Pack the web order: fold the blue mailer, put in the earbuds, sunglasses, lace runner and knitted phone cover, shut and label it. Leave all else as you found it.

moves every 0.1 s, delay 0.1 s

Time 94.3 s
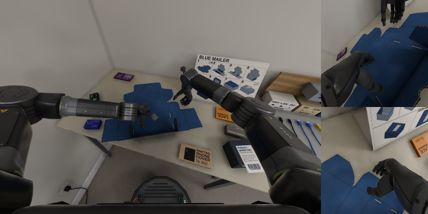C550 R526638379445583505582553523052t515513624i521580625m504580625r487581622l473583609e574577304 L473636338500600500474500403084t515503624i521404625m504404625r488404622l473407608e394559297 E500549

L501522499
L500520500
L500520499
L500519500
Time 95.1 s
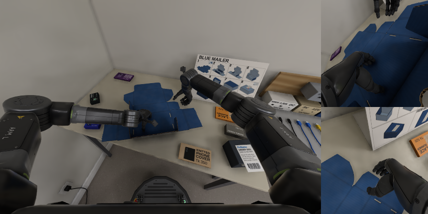C550 R526638380445583506582552524052t515513624i521580625m504580625r487581622l473583609e574577305 L474647340500600501473501404085t514505624i521404625m503407624r488404622l473407608e396568298 E500549

L498513496t501495501m501495502
Lt502495501
Lt502494501m502494502
R501499500 Lt502494501m502494502
Lt502493501m502493502
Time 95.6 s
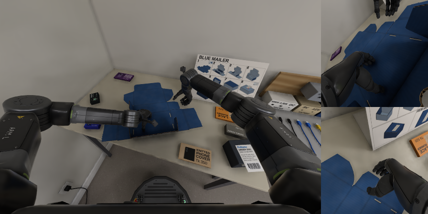C550 R526638380445583505582552524052t515513624i521580625m504580625r487581622l473583609e574577305 L474647340500600502473502404085t514505624i521404625m504406625r488404622l473407608e396568298 E500549

R501499500
Lt502493501m501493501
Lt502493501m501492501
Lt502492501
R500502501
R499509501 Lm502492501
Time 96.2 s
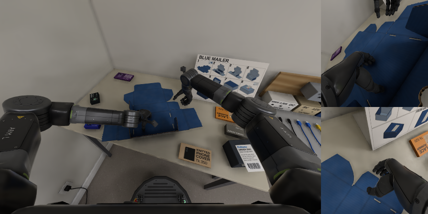C550 R526637379445583506582552524052t515513624i521580625m504580625r487581622l473583609e574577305 L474647339500600502473502404084t514504624i521404625m504405625r488404622l473407608e396568298 E500549

R498515500 Lt502492502m502492501
R495515500 Lt503492502m502491501
R493510500
R491505499 Lt503491501
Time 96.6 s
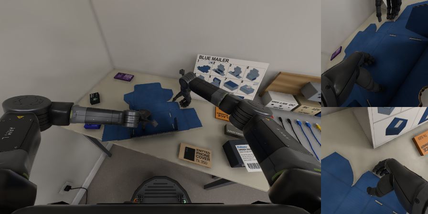C550 R524642379445583505582552524052t515513624i521580625m504580625r487581622l473583609e573580305 L473647339500600502473502404084t515503624i521404625m504405625r488404622l473406608e396568298 E500549

R492502499
hold
hold
Rm500497500 Lm501491501
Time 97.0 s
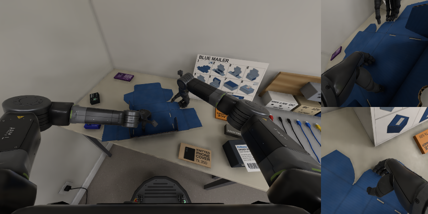C550 R522643379446584506582552524054t515513624i521580625m504583625r487581622l473583609e571580305 L473647339500600502473502404084t515503624i521404625m504404625r488404622l472406608e396568298 E500549

Rm500496500
Lt503491501
Rm500495500
R497502501
R496500501m500494499
R496496500 Lt504491502
R496492500m500494499
R496489500m500492499 Lt504490502
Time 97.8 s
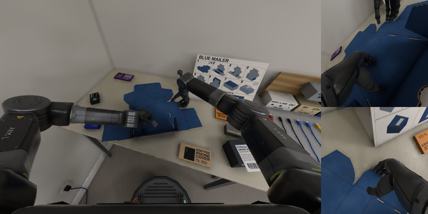C550 R522642379446584506582551524054t515513624i521580625m504583626r487581622l473583609e571580305 L473647339500600502473502404084t514503624i521404625m504404625r488404622l472406607e396568298 E500549

R494486500 Ll500497499
R491484500m499491499e500490503 Lt504490501
R489482499
R487483499m500490499
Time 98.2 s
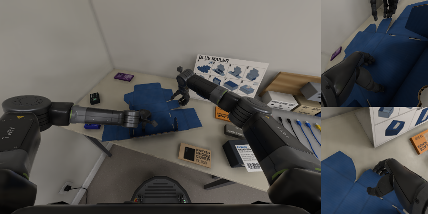C550 R521636379446584506583551524054t515513624i521580625m504583626r487581622l473583609e571578306 L473647339500600502473502404084t514503625i521404625m504404625r488404622l472404606e395568298 E500549

R489488499m500489499 Lt505490501
R492495499 Lm502491500
Rm500491499
Rm500494499 Lt505490501
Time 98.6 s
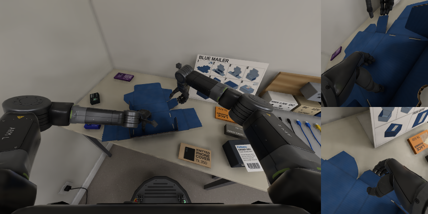C550 R519632379446584506583551524051t515513624i521580625m504578625r487581622l473583609e571575307 L473647339500600502473502404084t514502624i521404625m504403625r488404622l472403606e396568298 E500549

hold
Rm500497500
Lm501493501
R498504500m499499501
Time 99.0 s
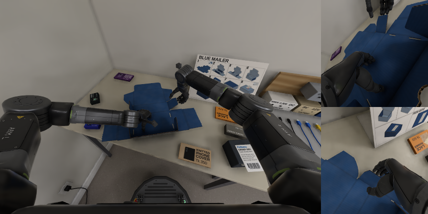C550 R519632379446584506583551524050t515513624i521580625m504576624r487581622l473583609e571575307 L473647339500600501473501404084t515503624i521404625m504403625r488404622l472403606e396568298 E500549

R507506502
R514510503m499500501 Lm501494501
R516515503m500500501
R513520503m500504501
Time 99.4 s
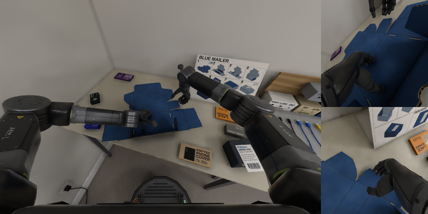C550 R523634379445584505582552524050t515513624i521580625m503576625r487581622l473583609e573576306 L474647339500600501473501404084t515502624i521404625m505403625r488404622l472403606e396568298 E500549

R509523503
R503521502m500503500 Lm500495501
R495513500 Lt505489502
R488504499
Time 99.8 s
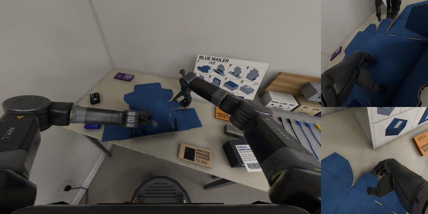C550 R525642379445583505582552524052t515513624i521580625m504580626r487581622l473583609e573579305 L474647339500600502473502404084t515503624i521404625m504403625r488404622l472403606e396568298 E500549

R485498498 Lm500495501
R486493499500500501500
R489486499499499503500
R490481499499499504500e502491503 Lm500496501
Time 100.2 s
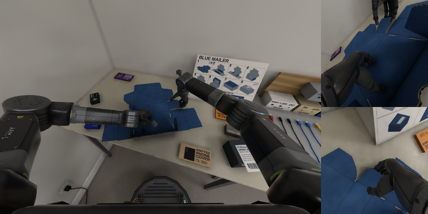C550 R519641378444583505581553524052t515513624i521580625m504580626r487581622l473583609e570580305 L474647339500600501473501404084t515503625i521404625m504403625r488404622l472403606e396568298 E500549

R486478498
R478478497
R470482496i501499500 Lt506489501
R464489495500500499500
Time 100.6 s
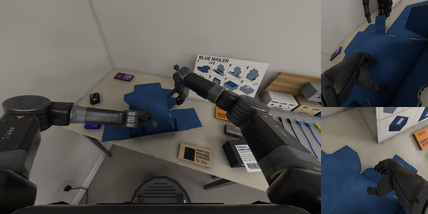C550 R512632377442581505580555524053t515513624i521582626m504581626r487581622l473583609e569577307 L473647339500600501473501404084t515503625i521404625m504403625r488404622l472403606e396568298 E500549

R462499494500501497500i500498500
R463507494501501495500 Lt506488501
R467515496501501495500 Lm501496501
R472520497501501495500m501499499
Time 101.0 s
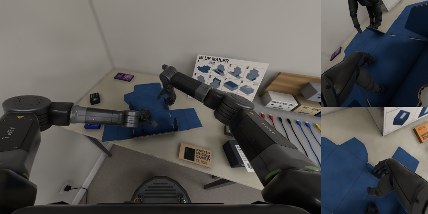C550 R498632374446584506583551524053t515513624i521580626m504582626r487581622l473583609e559576309 L474647339500600501473501404084t515503624i521404625m504403625r488404622l472403606e396568298 E500549

R480522497500501496500m501498499 Lm500497501
R487519498500501497500i500501500e480503499
R494512500
R502499502
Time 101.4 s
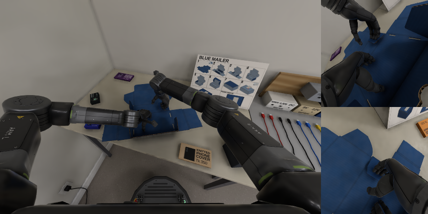C550 R490640373451587507586546523052t515513624i521580626m505580625r488581622l473583609e547578308 L474647339500600501472501404084t515503624i521404625m504403625r488404622l472403606e396568298 E500549

R512483503500499502500m500500501 Lm500498501
R522471505500499504500
R531470506499499505500m499501500 Lm500498502
R534471507499499505500
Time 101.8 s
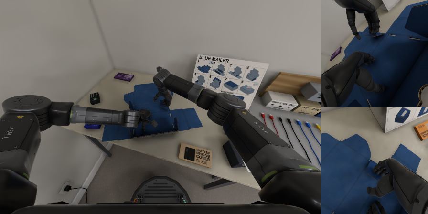C550 R495633374448585507584549524052t515513624i521580626m504580626r487581622l473583609e552576309 L474647339500600501472501404084t515503624i521404625m504403625r488404622l472403606e396568298 E500549

R533468507 Lm500498502
R527469506e523483501 Lm500498501
R516480503 Lt505487502
Lm500499501
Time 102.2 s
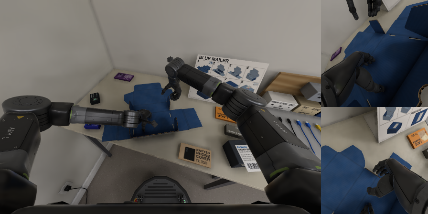C550 R507620376445584506582552524053t515513624i521580626m504581625r487581622l473583609e565571309 L474648339500600502472502404084t515503624i521404625m504403625r488404622l472403606e396568298 E500549

R500501501
hold
hold
hold
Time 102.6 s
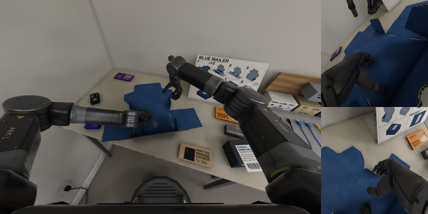C550 R507620376445584506582552524053t515513624i521580626m504581625r487581622l473583609e566570309 L474648339500600502472502404084t515503624i521404625m504404625r488404622l472403606e396568298 E500549

hold
R501501502
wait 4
Lm500499501
R500501500499497500500
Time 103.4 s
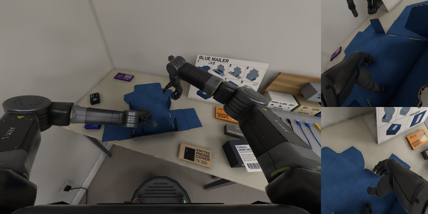C550 R507620376445584506582552524053t515513624i521580626m504581625r487581622l473583609e566570309 L474648340500600502472502404084t515503624i521404625m504404625r488404622l472403606e396568298 E500549

R499501500499494501500
R498500499499492501500
R498500499499490500500
R497500498499487500500
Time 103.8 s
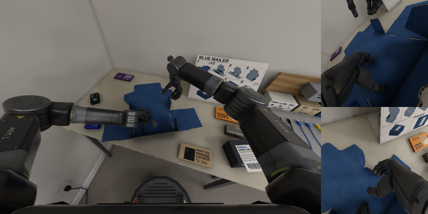C550 R507620376445583500579553530053t515513624i521580626m504581625r487581622l473583609e566570309 L474648339500600501472501404084t515503624i521404625m504404625r488404622l472403606e396568298 E500549

R497500497499484501500
R497500496499482501500 Lm500500501
R497500496499480501500
R496499496499478502500
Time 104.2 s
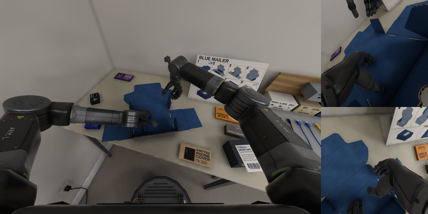C550 R505620373446583486570554547053t515513624i521580626m504581625r487581622l473583609e566570309 L474648339500600501472501404084t515503624i521404625m504404625r488404622l472403606e396568298 E500549

R497499496500475502500e501505499
R497499495501473502500
R497499495502472502500
R498498495502471502500
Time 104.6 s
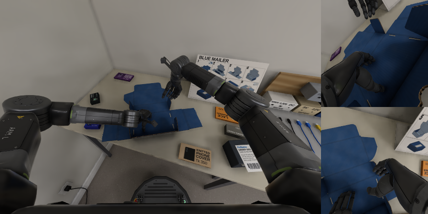C550 R504620370452582468547555569053t515513624i521580626m504581625r487581622l473583609e567571309 L474647339500600501472501404085t515503624i521404625m504404625r488404622l472403606e396568298 E500549

R499498495503470503500
R500498495504468503500 Lm500500502
R501497496506467503500
R502497497507467503500
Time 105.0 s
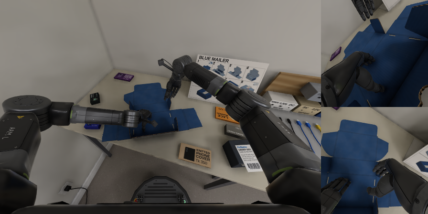C550 R504619367467582454511552585053t515513624i521580626m504581625r487581622l473583609e568572308 L474647339500600501472501404085t515503624i521404625m504404625r488404622l472403606e396568298 E500549

R502498498508466503500e502506498
R502498499509466503500
R503498500510467504500
R504497502511467504500
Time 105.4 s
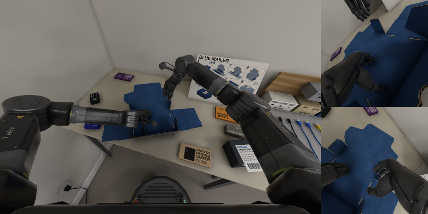C550 R505617366486587453468541585053t515513624i521580626m504581625r487581622l473583609e569573308 L474647339500600502472502404084t515503624i521404625m504404625r488404622l472403606e396568298 E500549

R504498503513467504500 Lt505486501
R504498504514468503500
R505498505514470503500
R504498506514471503500
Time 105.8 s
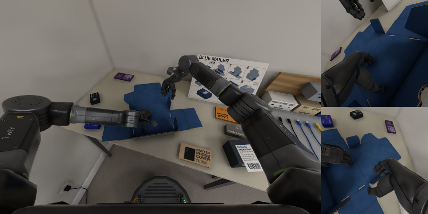C550 R507617368501594467430524567053t515513624i521580626m504581625r487581622l473583609e570574307 L474647339500600502472502404084t515503624i521404625m504404625r488404622l472403606e396568298 E500549

R504499507515472503500
R504499508516473503500
R504498508516475503500
R503498509515477502500 Lm501500501
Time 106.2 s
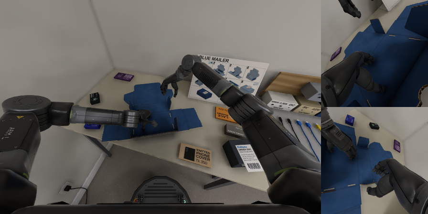C550 R509616371506599489408509539053t515513624i521580626m504581625r487581622l473583609e571575307 L474647339500600502472502404084t515503624i521404625m504404625r488404622l472403606e396568298 E500549

R502497509514478502500
R501497509514480502500
R501498508514482502500 Lt505486502
R502498508513484501500 Lt505485502
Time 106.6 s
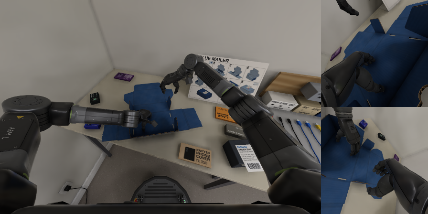C550 R509615375503599511401502511053t515513624i521580626m504581625r487581622l473583609e572576306 L474647339500600502473502404084t515503624i521404625m504404625r488404622l472403606e396568298 E500549

R501498507511486501500 Lm500501501
R501497507510488501500
R501498506508490501500
R501498505507492501500
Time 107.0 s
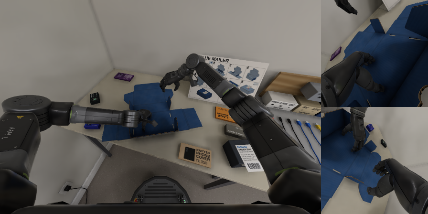C550 R509614378498596527400500491053t515513624i521580626m504581625r487581622l473583609e572577306 L474647339500600501473501404084t515503624i521404625m504404625r488404622l472403606e396568298 E500549

R501499504505494501500
R501499503504496500500
R501500502502498500500
hold
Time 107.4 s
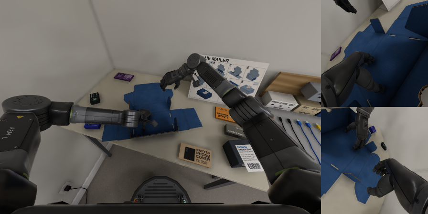C550 R509613380495594533401500484053t515513624i521580626m504581625r487581622l473583609e573577305 L474647339500600501473501404084t515503624i521404625m504404625r488404622l472403606e396568298 E500549

hold
R500502502i500499500r500499500
R500512501t500503500r500497500l500497500
R500523501t501513499i500493500m500497500 Lt505486501
R500530501t500502500i500499500m501500500
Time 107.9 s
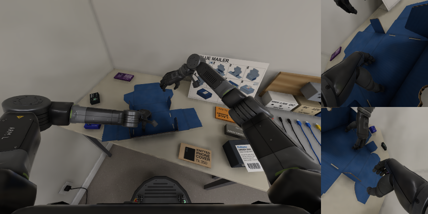C550 R509615380494594534401500484052t515513624i521580626m504581625r488580622l473583609e572578305 L474647339500600501472501404084t515503624i521404625m504404625r488404622l472403606e396568298 E500549

R500529501t501512498i500493499m501495500
R500518501t499495500i500501499m500499500 Lm500502502
Ri500501500
hold
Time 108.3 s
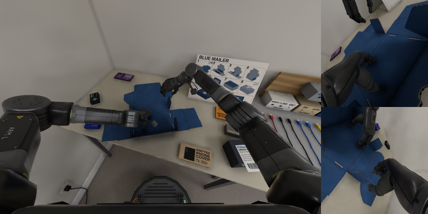C550 R509625380494594533401500484038t516523623i521574625m504577625r488578622l473580609e571583304 L474647339500600501472501404085t515503624i521404625m504404625r488404622l472403606e396568298 E500549

Lt505485502
R501501501
R500506501
R500515501
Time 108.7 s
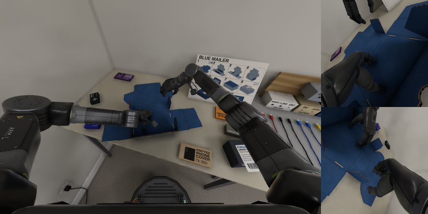C550 R509625380494594534401500484047t515516624i521577625m504578625r488578622l473580609e571583304 L474647339500600502472502404084t515503624i521404625m504404625r488404622l472403606e396568298 E500549

R500522501
R500525501 Lm501502501
R500525501
R500524500e495506498
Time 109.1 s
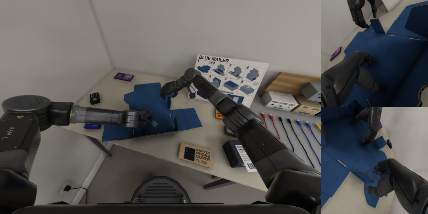C550 R509633380494594533401500484047t515516624i521577625m504578625r488578622l473580609e569586303 L474647339500600502472502404084t515503624i521404625m504404625r488404622l472403606e396568298 E500549

R500519500
hold
R500503501
hold
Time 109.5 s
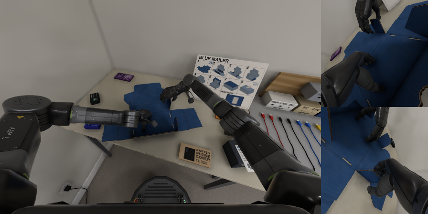C550 R509641380494594534401500484047t515516624i521577625m504578625r488578622l473580609e567588302 L474647340500600501473501404084t515503624i521404625m504404625r488404622l472403606e396568298 E500549

hold
Rt500503500i500497500m500498500r500497500l500498500
Rt500505500i500495500m500495500r500495500l500495500
Ri500495500r500495500
Rt500504500i500495500m500495500r500494500l500495500
Rt500503500i500495500m500496500r500494500l500495500
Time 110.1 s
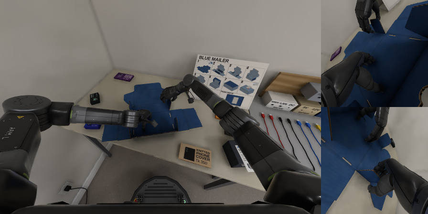C550 R509641380494594534401500484039t515520624i521573625m504574625r488574622l473576609e567588302 L474647340500600501473502404084t515503624i521404625m504404625r488404622l472403606e396568298 E500549

Rt500503500i500495500m500496500r500494500l500495500
Rt500503500i500495500m500496500r500494500l500495500 Lm500502501
Rt500504500i500495500m500496500r500494500l500495500 Lm500502502
Rt500504500i500495500m500496500r500494500l500495500
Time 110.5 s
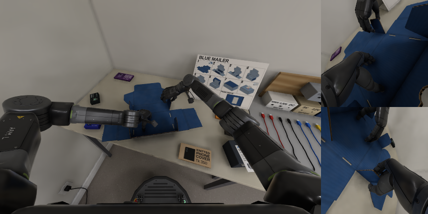C550 R509641380494594534401500484030t515523624i521567625m504569625r488566622l473570609e567588302 L474647340500600501473501404084t515503624i521404625m504404625r488404622l472403606e396568298 E500549

Rt500504500i500495500m500496500r500494500l500495500
Rt500504500i500495500m500496500r500494500l500495500
Rt500504500i500495500m500496500r500494500l500495500
Rt500504500i500494500m500496500r500494500l500495500
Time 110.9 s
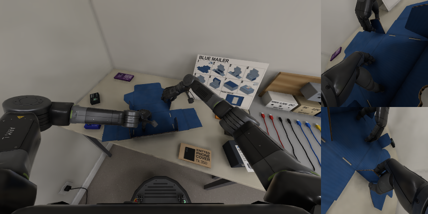C550 R509641380494594534401500484019t515528624i521561626m504564625r488559622l473564609e567588302 L474647340500600502472502404084t515503624i521404625m504404625r488404622l472403606e396568298 E500549

Rt500504500i500494500m500495500r500494499l500495500
Rt500504500i500494500m500495500l500495500
Rt500505500i500495499m500495500l500495500 Lm500501501
Rt500505500m500495500r500499500l500495500 Lt504485501
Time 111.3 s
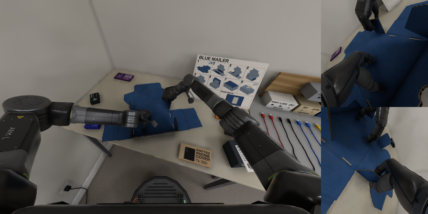C550 R509641380494594534401500484008t515533624i521554626m504558625r487552621l472558609e567588302 L474647340500600502472502404084t515503624i521404625m504404626r488404622l472403606e396568298 E500549

Rt500505500i500498500m500495500
Rt500499500i500500501m500495500
Rt501511496i499493497m500499498r500497500l500497500
Rt502522491i499487494m500497497
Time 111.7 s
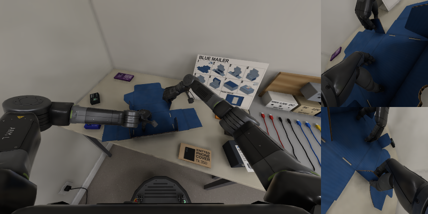C550 R509641380494594534401500484002t515536625i521553626m504552625r487551621l472553609e567588302 L474647339500600502472502404084t515503624i521404625m504404625r488404622l472403606e396568298 E500549

Rt504531486i499484492m501495497 Lm500502501
Ri499485492
Rt503530486i499483492m501495498r501496498l500498500
R501499501501500500500r501495498 Lt505485501
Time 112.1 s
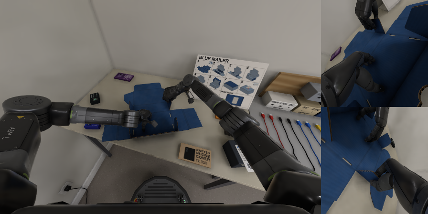C550 R509641380494594533401500484000t515538624i517550625m505550624r487549622l472550609e567588302 L474647339500600501473502404084t515503624i521404625m504403625r488404622l472403606e396568298 E500549

R501494495503500500500i501481491m500494497
R502489489506500501500 Lt505484502
R503487483507500502500
R504488481507500502500
